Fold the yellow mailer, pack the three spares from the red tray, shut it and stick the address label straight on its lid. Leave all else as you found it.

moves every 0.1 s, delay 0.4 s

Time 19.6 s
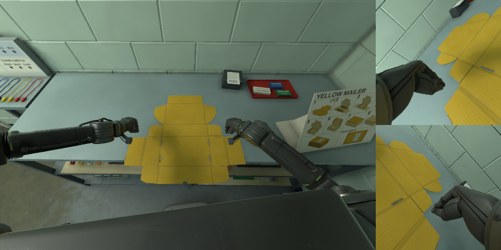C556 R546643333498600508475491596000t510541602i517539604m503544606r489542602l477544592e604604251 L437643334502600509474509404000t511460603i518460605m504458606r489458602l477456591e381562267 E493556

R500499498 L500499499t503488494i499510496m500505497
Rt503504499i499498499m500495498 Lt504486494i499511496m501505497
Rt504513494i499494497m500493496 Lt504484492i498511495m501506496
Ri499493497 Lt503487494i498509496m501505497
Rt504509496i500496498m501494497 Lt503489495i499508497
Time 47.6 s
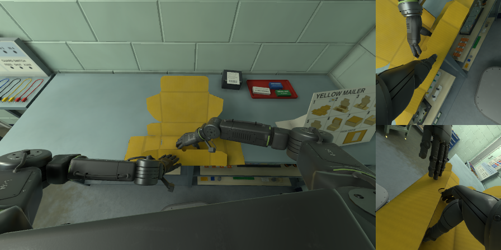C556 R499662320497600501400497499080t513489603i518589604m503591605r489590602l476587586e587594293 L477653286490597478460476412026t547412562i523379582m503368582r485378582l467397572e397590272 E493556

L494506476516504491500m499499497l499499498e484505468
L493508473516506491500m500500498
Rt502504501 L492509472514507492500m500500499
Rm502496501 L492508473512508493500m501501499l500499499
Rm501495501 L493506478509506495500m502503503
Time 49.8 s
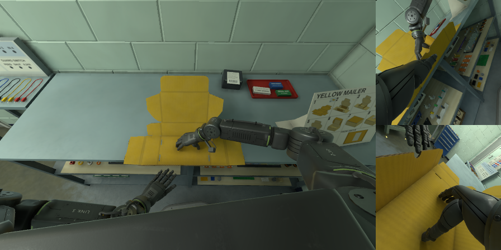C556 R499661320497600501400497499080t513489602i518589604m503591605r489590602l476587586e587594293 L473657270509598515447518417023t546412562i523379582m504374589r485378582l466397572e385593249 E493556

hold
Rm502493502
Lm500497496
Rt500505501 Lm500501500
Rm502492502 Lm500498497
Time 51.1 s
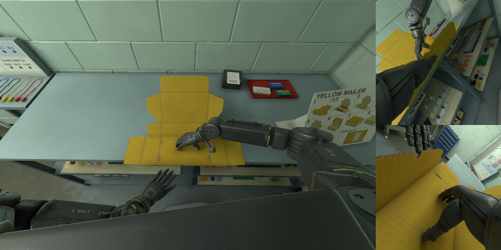C556 R499661320496600501400496499080t513488602i518589604m503590606r489590602l476587586e587594293 L473657270509598515447518417023t546412562i523379582m504374589r485378582l467397572e385593249 E493556

Rm502491502
hold
hold
hold
hold
hold
hold
hold
hold
hold
hold
Rt499505501m502490503
hold
hold
hold
hold
Rm502491502
hold
hold
Rm502491501
hold
hold
hold
hold
hold
hold
hold
Rm502490502
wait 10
L499499501
L491496505499502501500
L480492510498504502500
Rm502490503 L467487516496506503500
L458483520495508503500e473449491
L453481523495509504500e473444487
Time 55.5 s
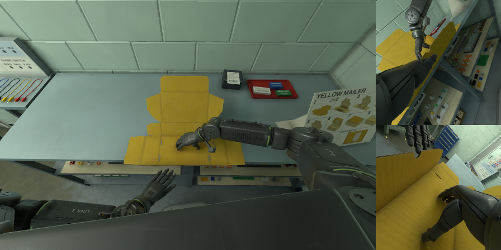C556 R499661320497600501400497499080t513488602i518589604m503590605r489590602l476587586e587594293 L473657271509598515447518417023t546412562i523379582m504374589r485378582l467397572e385592249 E493556

Rm502490502 L452481524495509504500e477446483
L452481524495508504500
L452481524495508504500
L452480525495508504500m499497496e490466475
L452480525496508504500m499497496e493475473
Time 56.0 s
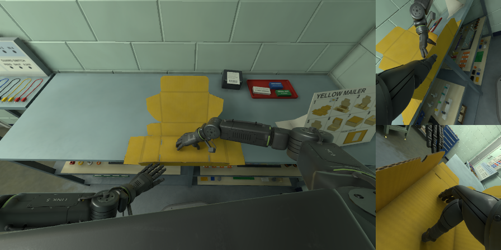C556 R499661320496600501400496499080t513488602i518589604m503590606r489590602l476587586e587594293 L457652278505600508438510422023t546412562i522379582m504374589r486379582l467397572e374571245 E493556

R502508497 L453480525497509503500e496483475
L455483526497509502500m500501500
L465494536498511501500m500497497
L477505548499513500500
Rm502491501 L487514557500514500500
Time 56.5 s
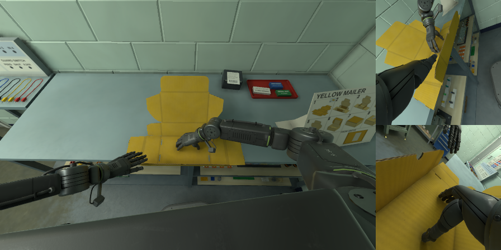C556 R499661320496600501400496499080t513488602i518589604m503589606r489590602l476587586e587594293 L436643288500600501428500431024t546412562i522379582m503374589r485379582l467397572e370557234 E493556

Rt500505501 L490516560500514500500m500500499
L491517560500514500500m500500499
Rm502491502 L491517559501515500500m500500499
L492518559501515500500m500501500
L494519557501515500500m500497496
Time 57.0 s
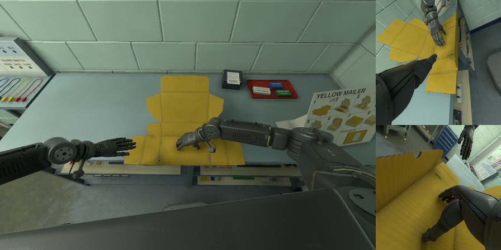C556 R499661320496600501400496499080t512488602i518589604m503589605r489590602l476587586e587594293 L423644307498600499417498445024t546412562i522379582m503372587r485379582l467397572e372558247 E493556

L503526552500515501500
Rm502491502 L513535545500515502500e549533553
L524542538500511502500
L529543532
L526537523
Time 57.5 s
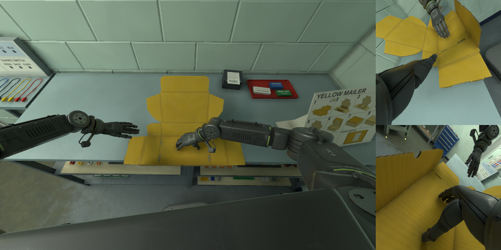C556 R499661320497600501400497499080t513488602i518589604m503590605r489590602l476587586e587594293 L419651332499600499407498464023t546412562i522379582m503375591r485379582l467397572e384569269 E493556

L520526513
L511510497
Rm502491502 L506499482500499503500m498501501
L504491469499494504500i500500499
L503486461498488504500m503504503e455469474
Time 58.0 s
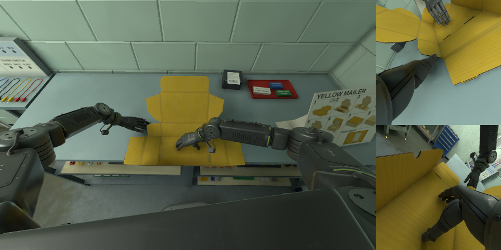C556 R499662320497600500400497499080t513489602i518589604m504590605r489590602l476587586e587594292 L428667348498600499403498476025t546412562i522379582m505371586r485379582l467397572e405583284 E493556

L504483456498483503500m503501500e458464474
L505482455498480502500m501500499e465462477
L511483457498479502500m500497496
L516485461498479502500i501498496e488457499
L519487467498482501500i502497496e500459511
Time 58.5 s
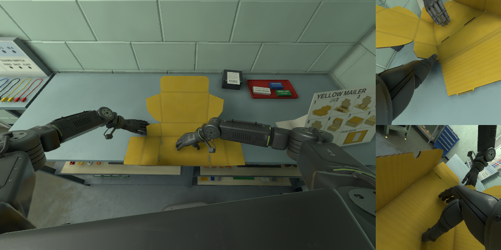C556 R499661320497600500400497499080t513489602i518589604m504590605r489590602l476587586e587594292 L430664339496600500406496467022t546412562i522381584m503374590r485378582l467397572e391574276 E493556

Rt500505501 L520488471497486500500i502497495m500497496e497477501
Rm502492503 L519489474497489500500i502497495e491500487
L521488477496492503500i502497495
L527485480495496507500i502498495e497512493
L535484487492500510500i502498494e509508511
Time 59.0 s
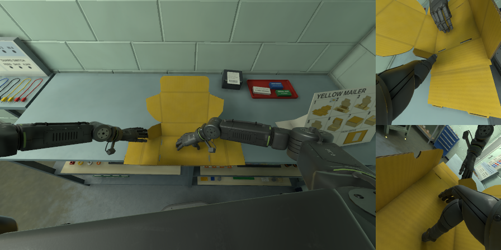C556 R499661320497600500400497499080t512489602i518589604m504590605r489590602l476587586e587594293 L435658323493600496420492441022t546412562i522381584m503374589r485378582l467397572e385557275 E493556

Rm502492502 L542487493491503511500e523505529
L544491503489505513500i502497494
L542494512488507514500i501499498
Rm502492501 L535496518489507514500
L527497519490507513500i499501503
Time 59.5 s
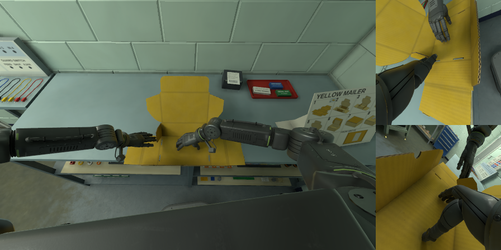C556 R499661320496600501400496499080t512489602i518589604m503590606r489590602l476587586e587594293 L448652314483598486426478436023t546412562i523380579m503374589r485378582l467397572e385561274 E493556

L517498514494505509500i499501504m501496495
L509499508i499501504
Lm500497496
Rm501492502 L501500501500500500500
L500500500m500500499
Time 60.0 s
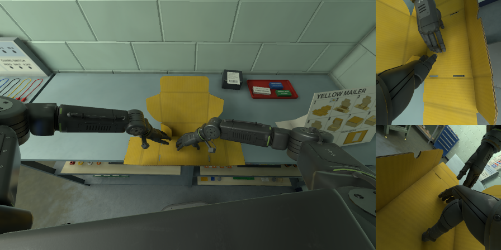C556 R499661320497600500400497499080t513489602i518589604m504590605r489590602l476587586e587594292 L460650319464590474427456447024t546412562i523379578m503374589r485379582l467397572e404560292 E493556

hold
Rt501504501 Lm500500499
Lm500496496
L500492500
L500479500
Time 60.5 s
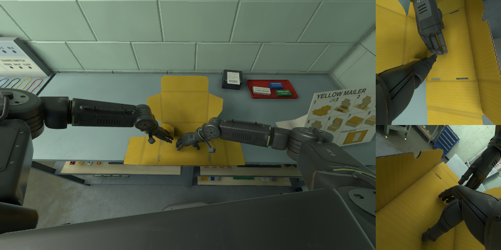C556 R499661320497600500400497499080t512489602i518589604m503590605r489590602l476587586e587594293 L462650321462589473428454449023t546412562i523380581m504375591r485379583l467397572e405560293 E493556

L500462500m500498497r500499499
L500449499e490468496
L500453499m500498497
L500471499
L500488499
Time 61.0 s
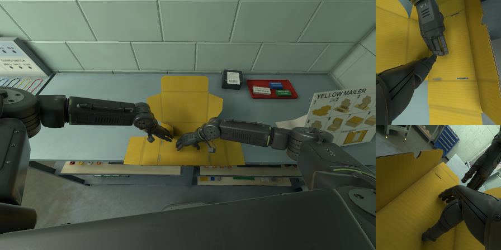C556 R499661320497600500400497499080t513489602i518589604m503590605r489590602l476587586e587594292 L462644321462589474428454449024t546412562i523380581m504373588r485378582l467397572e403556292 E493556

L500497500m500498497
hold
hold
hold
hold
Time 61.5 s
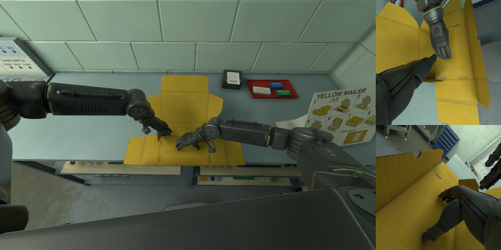C556 R499661320497600500400497499080t513489602i518589604m503590605r489590602l476587586e587594293 L462632320462589474428454449024t546412562i523380581m504373589r485378581l467397572e401549291 E493556

hold
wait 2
L483503488505499494500
L466507476509497488500
Rm501492501 L453509466513496483500
Rt501504500 L451509463514496481500
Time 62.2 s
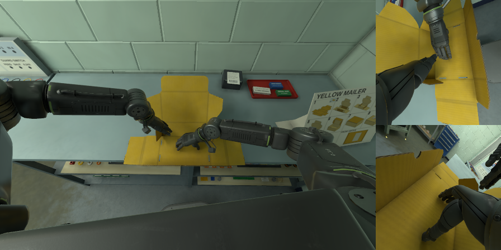C556 R499661320497600500400497499080t513489602i518589604m503590605r489590602l476587586e587594293 L462632320462589473428454449023t546412562i523380581m504374589r485378581l467397572e401549291 E493556

L451509463514496481500
L453512463513495482500
L454519463512495485500
L456528463510494488500
Rm502492502 L458536463509494490500e490508440
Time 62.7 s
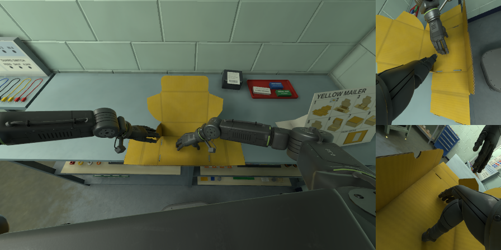C556 R500662320497600501400497499080t512489602i518589604m503590605r489590602l476587586e587594293 L443636307487599491423484438023t546412562i523380581m504374589r485378582l467397572e378553264 E493556

L462538464507494492500e496508456
L473530470505495495500e498504472
Rm502492503 L486519479e500503484
Rt501505502 L496512485501498499500e500503490
L500509487501498499500e501505491
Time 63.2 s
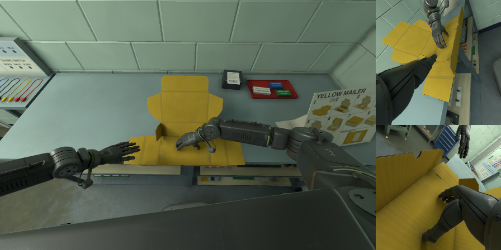C556 R500662320497600501400497499080t513489602i518589604m503590605r489590602l476587586e587594293 L427647293504600504427506432023t546412562i523380581m504374589r485378582l467397572e370558234 E493556

Rt501506501 L501508487e501505491
Rt501506501 L501508487501499499500e501505490
L502508488501499499500e501506490
L501508488501499499500e502507487
Re498502499 L501508487501499499500e502508487
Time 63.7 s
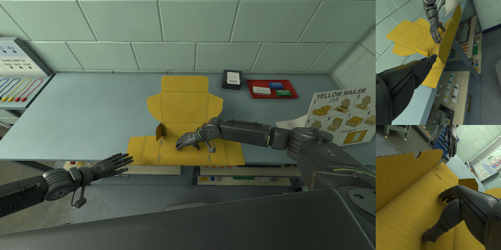C556 R499661320496600501400496499080t513489602i518589604m504589606r489590602l476587586e587594293 L424654285507599508430510429023t546412562i523380581m504374589r485378582l467397572e370559229 E493556

L501509486501498499500
Rm501492501 L502509486501498499500
L501509485501498499500
L501509486502498499500
L500509486
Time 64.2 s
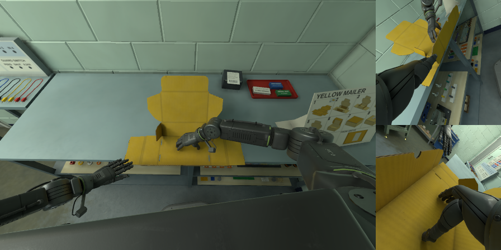C556 R499661320496600501400496499080t513489602i518589604m504590606r489590602l476587586e587594293 L424657281509599509431512429023t546412562i523380581m504374589r485378582l467397572e370562224 E493556

L501509486501498499500
L507509487501497500500
L522510491500495500500e509522485
L536511494500493501500e512531488
L545512497499492501500e516538490
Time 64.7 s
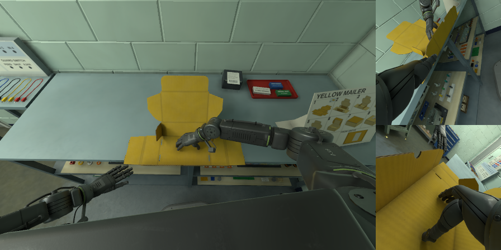C556 R499661320497600501400497499080t513489602i518589604m503590605r489590602l476587586e587594293 L424661275510599511433515427023t546412562i523380581m504374589r485378582l467397572e372567216 E493556

L542508503499493500500e515535495
L527500514
L513490526497500499500
Rt502505501m502492502 L505483535494504499500
L503480537490507498500
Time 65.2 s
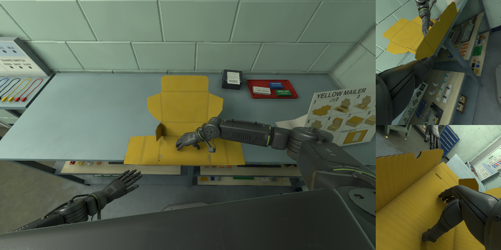C556 R499661320497600501400497499080t513489602i518589604m503590605r489590602l476587586e587594293 L438666272508599511440514421023t546412562i523380581m504374589r485378582l467397572e378579210 E493556

L503478534486510497500
L504478529483512496500
L506479524482513496500m499496495
L508480521481514496500m499495494
L510481518481515496500m499495493
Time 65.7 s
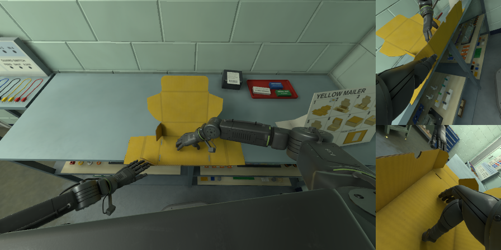C556 R499661320497600501400497499080t513489602i518589604m503590605r489590602l476587586e587594293 L442660285510599501436507423023t546412562i523380581m505375590r485378582l467397572e375578227 E493556

L512482517481515497500
L515483515481515498500m500498497
L518485513482516500500i501497497m500500499
Rm501492503 L522488510483517501500
L526491505485517502500i502497497m500500499
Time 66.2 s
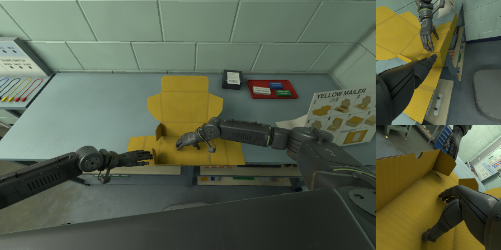C556 R499661320497600501400497499080t513489602i518589604m504590605r489590602l476587586e587594293 L445652293511595471422490439023t546412562i521382583m503373588r485378582l467397572e376577244 E493556

Rt502504501 L526496498488514503500m500496496e522511535
L522499494491511504500
L513500494i501501500
Li501501501m500500499
Rm501493501 Li501500499m500500499
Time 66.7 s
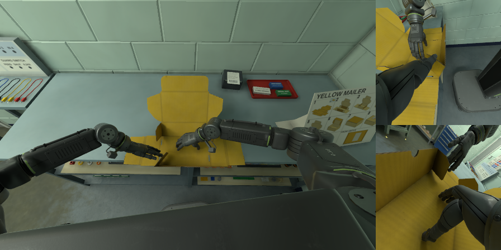C556 R499661320496600501400496499080t513490602i518589604m504590606r489590602l476587586e587594293 L453647295500585447410477463024t546412562i522378580m503375590r485378582l467397572e384583260 E493556

Lm500500499
Lm500500499
Li501500500m500497496
hold
L501496500
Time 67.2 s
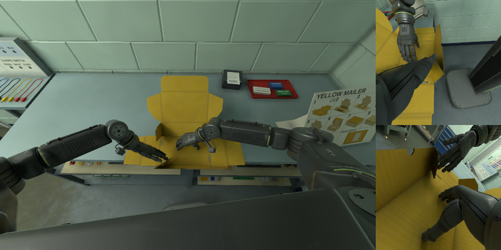C556 R499661320496600501400497499080t513489602i518589604m504589605r489590602l476587586e587594293 L456647294495583444409473469023t546412562i523379580m503375590r485378582l467397572e387584263 E493556

L501487500
L501476500i500500501
L500466500
L498466500503499501500i500501501
L494476500508496502500m501497496
L489489501514494504500
